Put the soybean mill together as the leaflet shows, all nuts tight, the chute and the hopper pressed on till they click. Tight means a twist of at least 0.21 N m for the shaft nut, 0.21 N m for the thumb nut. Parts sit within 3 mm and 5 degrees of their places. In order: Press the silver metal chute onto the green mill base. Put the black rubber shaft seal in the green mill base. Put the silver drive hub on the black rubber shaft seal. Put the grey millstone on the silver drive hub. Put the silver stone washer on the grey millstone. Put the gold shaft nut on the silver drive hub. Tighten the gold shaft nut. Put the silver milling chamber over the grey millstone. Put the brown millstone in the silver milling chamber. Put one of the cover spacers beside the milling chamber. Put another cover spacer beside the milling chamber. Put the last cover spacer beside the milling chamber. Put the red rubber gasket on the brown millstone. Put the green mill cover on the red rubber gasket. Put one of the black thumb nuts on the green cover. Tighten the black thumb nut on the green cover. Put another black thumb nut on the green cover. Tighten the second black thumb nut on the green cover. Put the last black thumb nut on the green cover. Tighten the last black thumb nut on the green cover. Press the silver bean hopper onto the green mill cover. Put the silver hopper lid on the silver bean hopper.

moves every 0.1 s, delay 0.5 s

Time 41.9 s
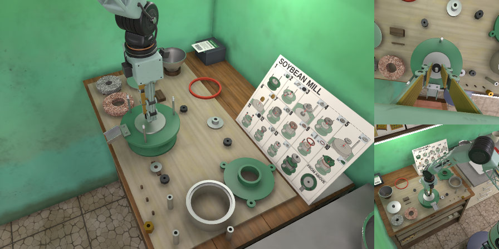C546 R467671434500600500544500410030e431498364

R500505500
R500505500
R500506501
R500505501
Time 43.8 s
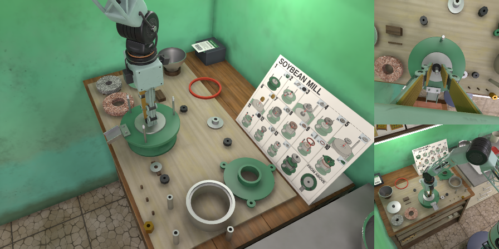C546 R467676434500600500544500410035e432501367

R502484501
R506468502500500500505
R515454505
R525455508
R537462512
R545472514499500500497
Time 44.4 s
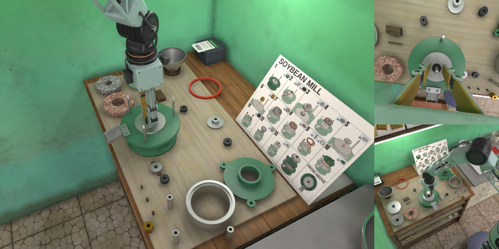C546 R467676434500600500544500410044e432501367

R552489516
R553503517500500500500
R551519515
R547532513
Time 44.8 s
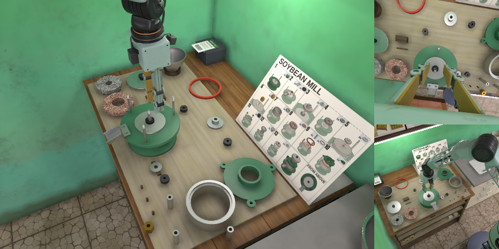C546 R475658436500600500544500410049e432494360

R543541511
R540544510
R538544509
R536543510
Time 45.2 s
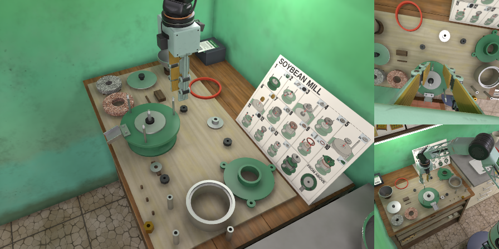C546 R496654443499600499545500411046e442501361

R531539509
R525532508
R518522506
R512514503
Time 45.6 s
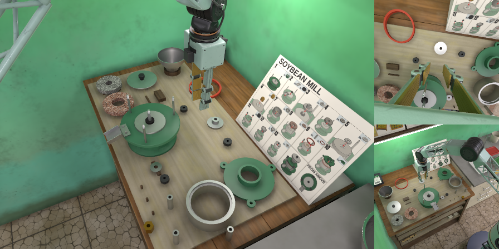C546 R513670448498600499545500410046e455518368

R505507501
hold
R500501500
hold
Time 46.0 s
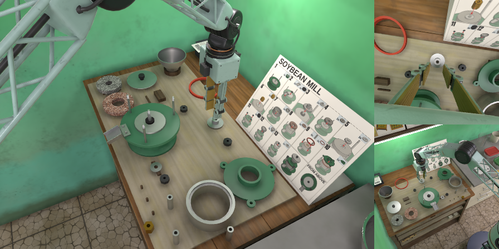C546 R525684451498600499545500410046e465535373

R501502500
R501512501
R501522500
R500524500
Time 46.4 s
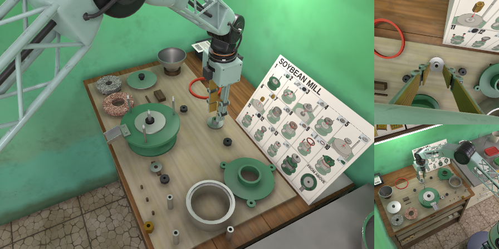C546 R527687452500600500545500410046e467538374

R500516500
R500507500
hold
hold
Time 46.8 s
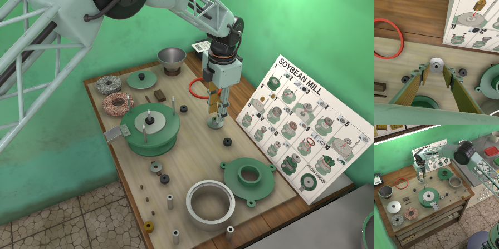C546 R527690452500600500545500410046e467539374

R500499500500500500468
hold
hold
hold
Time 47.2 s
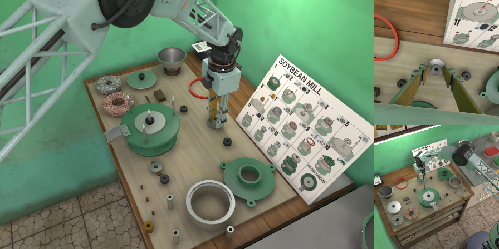C546 R527696452500600500545500410046e468544375

hold
hold
hold
hold
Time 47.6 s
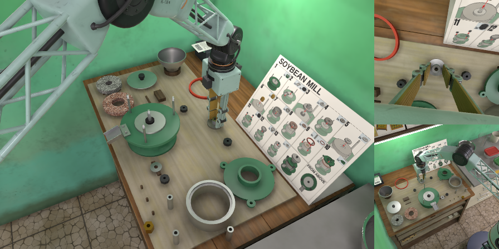C546 R527696452500600500545500410035e468544375

R496485499
R490470497
R481454494
R473451492
R469450490
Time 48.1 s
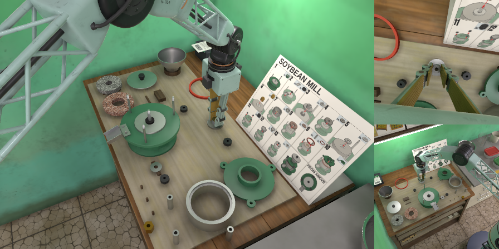C546 R527696452500600500545500410027e468544375

R468451489
R468452489
R466453489
R462457489
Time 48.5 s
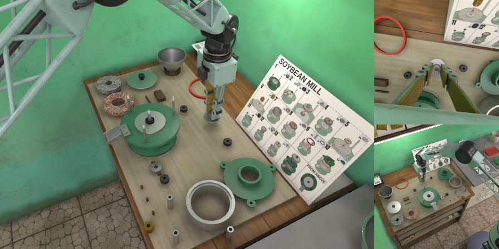C546 R522683450501600501545501410027e464533372

R458465488
R452478486
R446490485
R445501484
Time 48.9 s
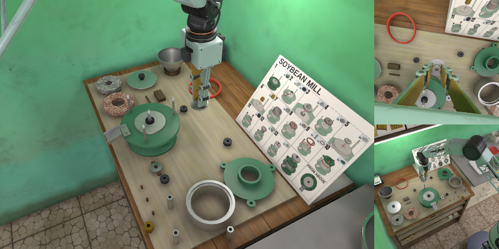C546 R509663445501600501545501410027e453513365

R447507484
R457513487
R468518491
R482517495499500502500
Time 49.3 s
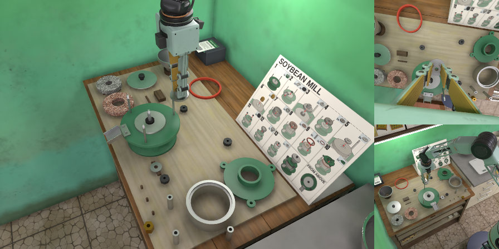C546 R490650440501600501544501410027e440498358

R492512498
R498505500
hold
hold
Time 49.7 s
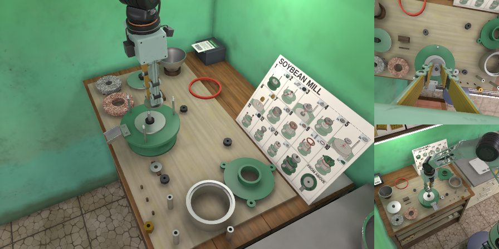C546 R470654434502600501544500410027e429490356

hold
R500500500
R500502500
R500505501
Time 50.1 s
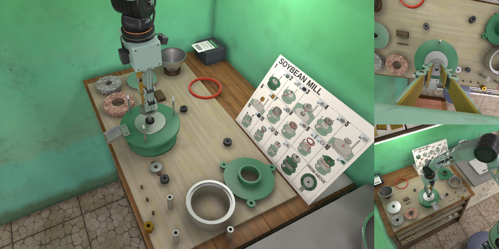C546 R467659433500600500545500410027e428491358

R500506502
R500505501
R500505500
R500505500
R500505501
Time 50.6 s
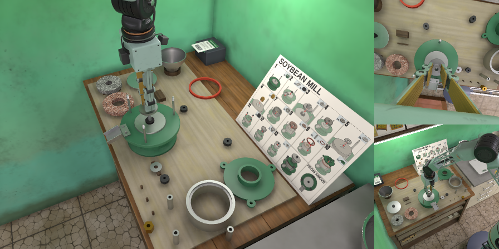C546 R467659433500600500544500410027e428491358

R499504501
R499505501
R500505500
R500505500
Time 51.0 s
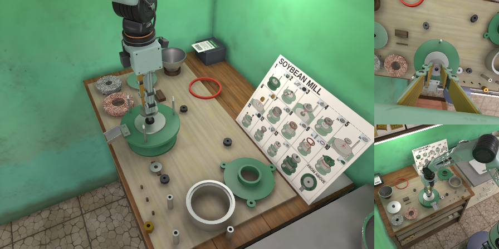C546 R467662434500600500545500410027e429493360

R500499500
hold
hold
hold
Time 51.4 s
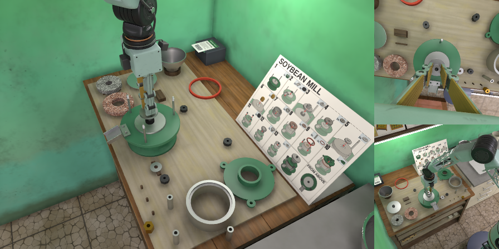C546 R467664434500600500544500410027e429494361

hold
hold
hold
R501500499
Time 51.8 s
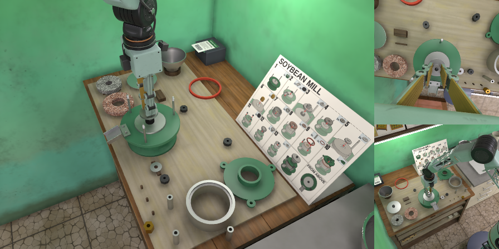C546 R467665434500600500544500410027e430495361

R502500498
R502501498
R501502499
R500503500
R500504500
R500505500
R500505499
R500505499
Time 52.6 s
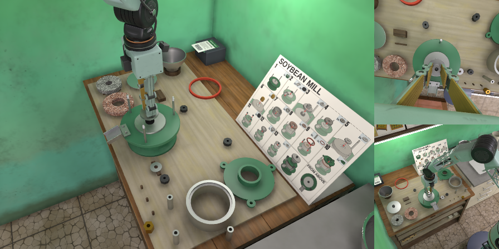C546 R467665434500600500545500410027e430495361

R500505500
R501505500
R501505500
R500504499
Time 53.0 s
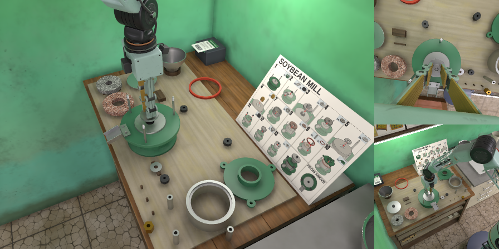C546 R467667434500600500544500410027e430496362

R500504499
R500505499
R501506499
R501505499
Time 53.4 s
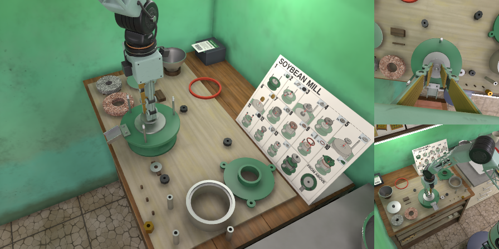C546 R467670434500600500545500410027e431497363

R500499500500500500500
hold
hold
hold
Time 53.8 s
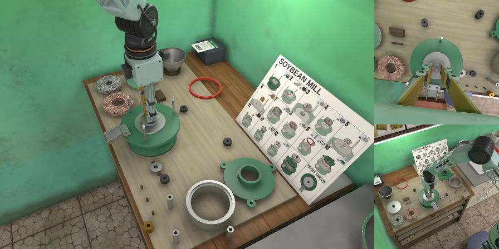C546 R467672434500600501545500410027e431498364

hold
hold
R500499499500500500514
R501499499500500500513
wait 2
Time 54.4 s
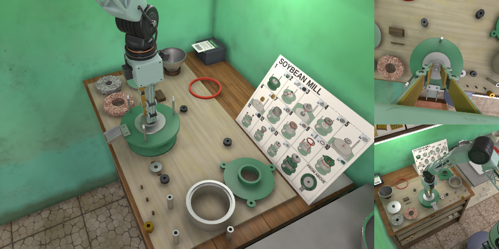C546 R467672434500600500545500410027e432498364

hold
hold
R500488501
R500477501
R500471500
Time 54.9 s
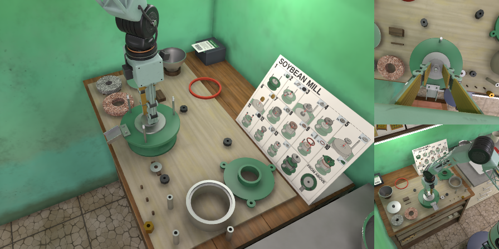C546 R468672433500600501545501410040e432498364

R501475500
R500482500499500500500
R499487500
R499495501
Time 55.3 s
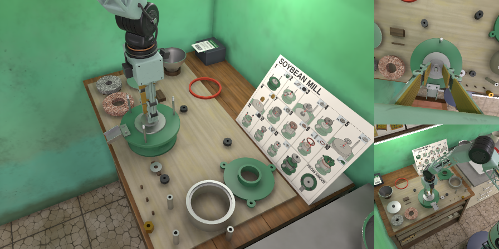C546 R468669434500600501545501410040e431497363

hold
hold
hold
B500501500
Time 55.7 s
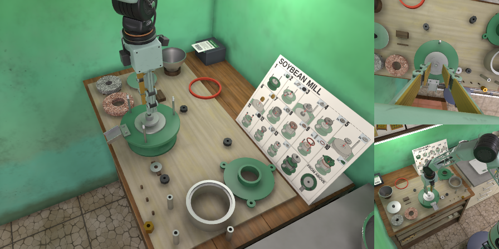C546 R467659433500600501545500410040e429492359

B500507500
R500500500 B500518500
B500531500
B500543500
B500552500
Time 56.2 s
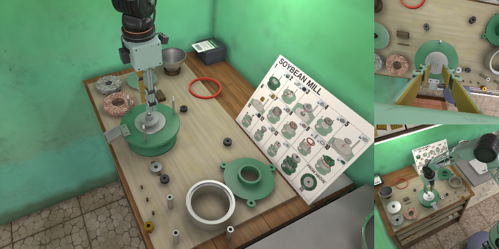C546 R467659434500600500545500410040e428491359

B500558500
R500500500 B500560500
B500560500
B500556500
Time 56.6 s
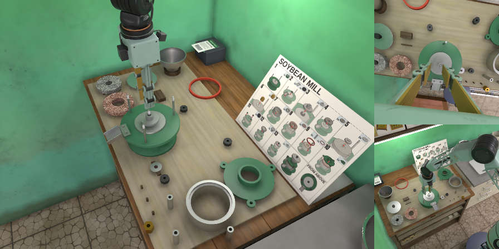C546 R465658439500600501545501410040e426491364

B500550500
B500540500
B500528500
B500515500
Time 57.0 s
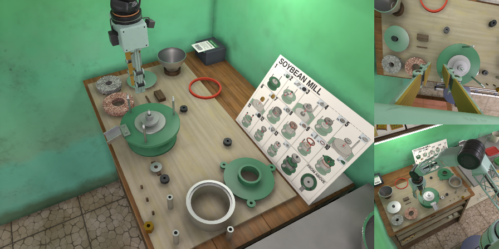C546 R454658461500600500545500410040e415491385

hold
hold
hold
hold
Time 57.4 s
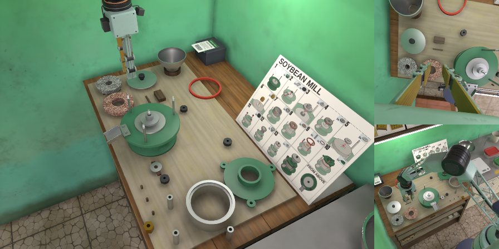C546 R444659480500600500545500410040e405491405

hold
hold
R491509508500493500532
R482518516500485500540
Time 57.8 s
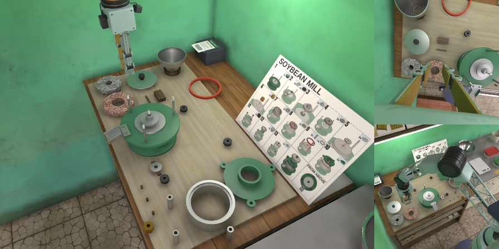C546 R443658483500600500545500410040e404491408

R474528523500479500540
R471531525500476500540
R469533526500474500540
R469533528501474500540
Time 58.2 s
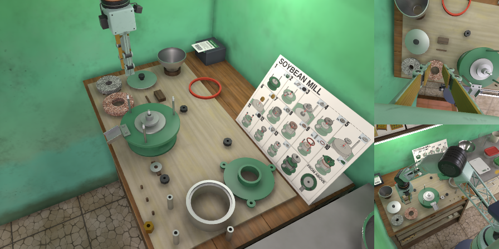C546 R443659483500600500545500411040e404491408

R470532526501475500540
R472530524502476500529
R475526521502480500500
R480520517502484500500
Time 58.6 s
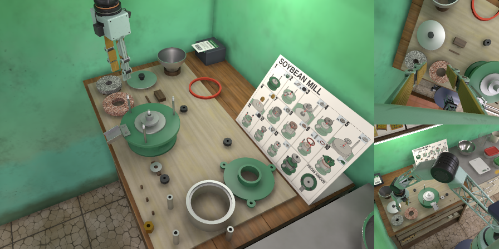C546 R432670493500600499571499429077e401499417

R486514512501489501500
R491509507501493501500
R496503503
hold
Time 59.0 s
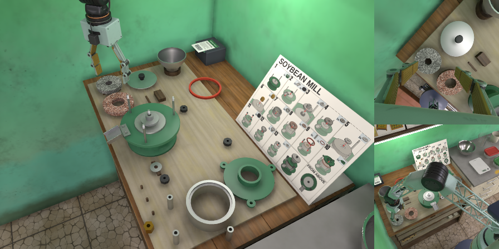C546 R420684503500600499591499459128e395509429

R500500500501500500500
hold
hold
R500510500
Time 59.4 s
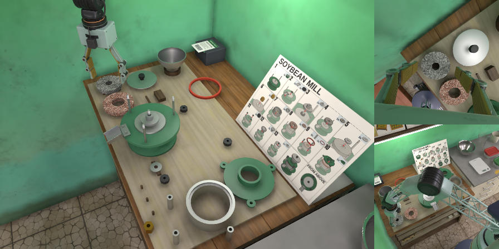C546 R414689507500600499596499473128e391515435

R500519501
R500520501
R499513500
R499505499
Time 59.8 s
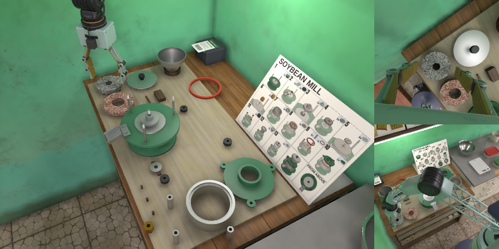C546 R414689508500600500596500474128e391515434

hold
R500500500
R500500500500500500468
hold
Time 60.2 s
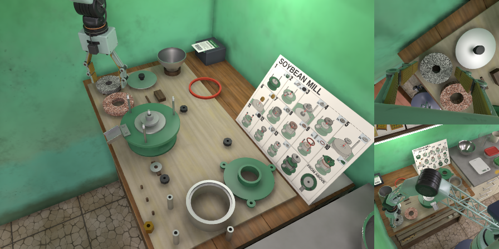C546 R414695508500600500596500473128e392519437

hold
hold
hold
hold
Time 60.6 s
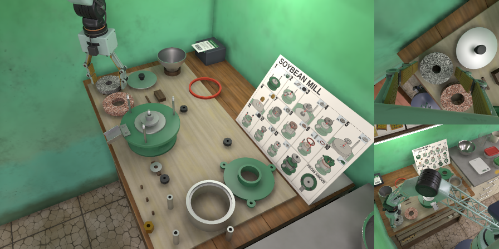C546 R414696508500600500596500473128e392519437

hold
hold
hold
R503485495
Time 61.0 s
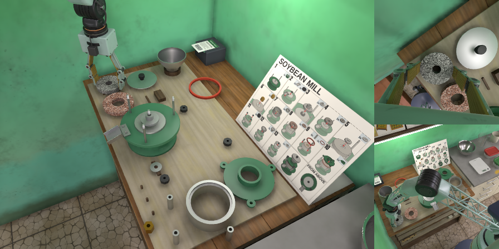C546 R414696508500600500596500473107e392519438

R508469489
R518456475
R527454464500499501500
R531456457499499501500
R531456455
R531459455498499500500
R532459452
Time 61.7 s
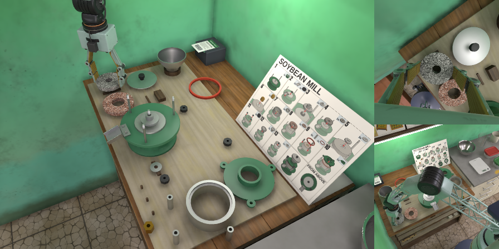C546 R416688505501600501596499474107e392515434

R532459451497499500500
R533462452497499500500
R536472450
R539483447498499500500
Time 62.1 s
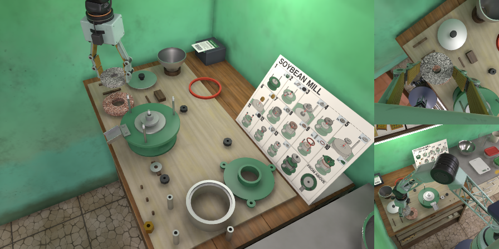C546 R429671487500600502597500475107e398497417

R540492445
R540497445498499499500
R538505449498499499500
R533513454
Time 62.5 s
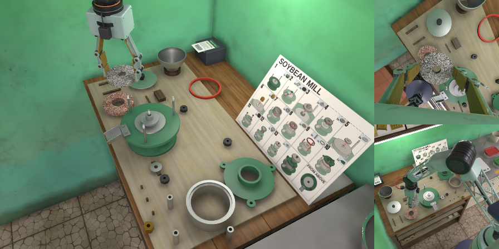C546 R442655467500600502597500477107e402483399

R521523470
R509529486
R503527497
R502517500498499499500
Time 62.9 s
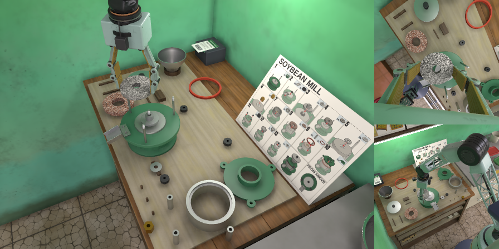C546 R459652444500600502598501478107e411477384

R501507500
hold
hold
hold
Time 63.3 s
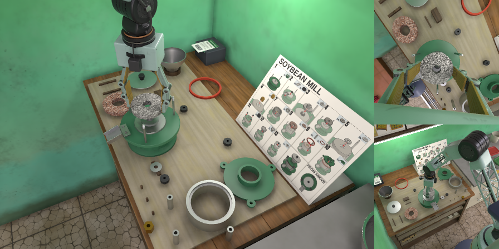C546 R466662434499600501598501478107e420480381

hold
R500501500
R501503500
R501505500
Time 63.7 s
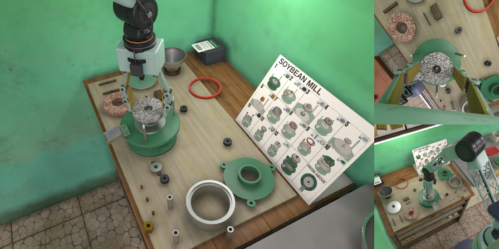C546 R467666434500600500598500479107e422483385

R500505499
R500505500
R500504500
R500504500
R500505500
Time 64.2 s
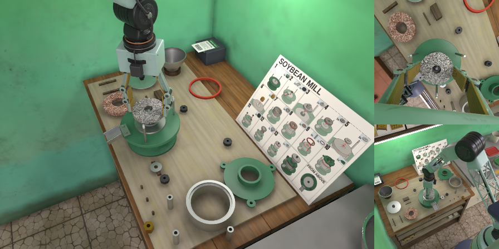C546 R467666434500600500598500479107e423484385

R501505500
R501505500
R500504500
R500505500
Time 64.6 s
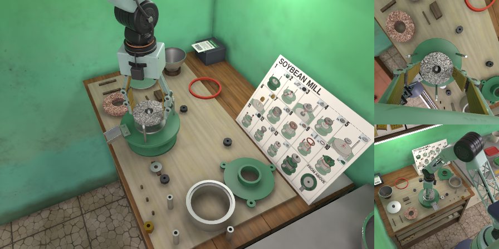C546 R467669434500600500598500479107e424485386

R500505500
R501504500
R500499500
hold
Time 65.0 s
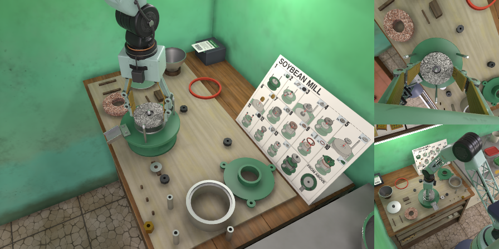C546 R467671434500600500598500479107e425487387

hold
hold
hold
hold
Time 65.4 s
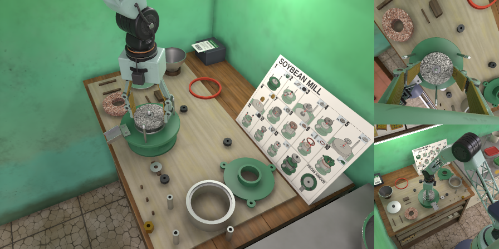C546 R467673434500600500598500479107e426488388

R500500499500500500515
hold
hold
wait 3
R500484498500499500500
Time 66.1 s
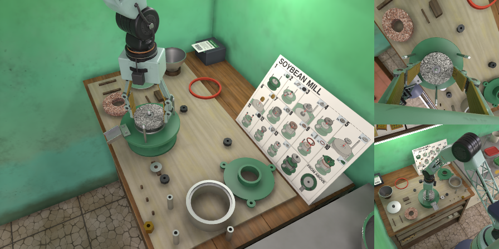C546 R467673434500600500598500479107e426488388

R500468493500497500500
R502458480500490500500
R505461467500483500468
R508469455500478501500
